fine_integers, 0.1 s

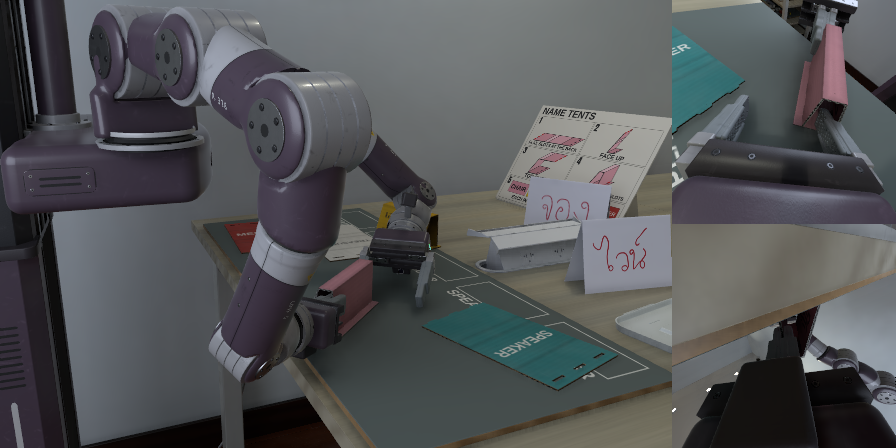R 294 -222 57, 71 69 -16, -70 72 1, 2. L 411 -149 32, -53 -68 -51, -78 63 -2, 94. Base. Camera 29 -977 400, 32 91 -27, 94 -33 0
29443,-22216,5696,-6598,16414,5680,199,41130,-14892,3169,9206,-19475,5471,9397,0,0,0

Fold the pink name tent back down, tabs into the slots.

29432,-22107,5606,-6662,16421,5637,16,41136,-14932,2981,9180,-19555,5533,9400,-3,8,0
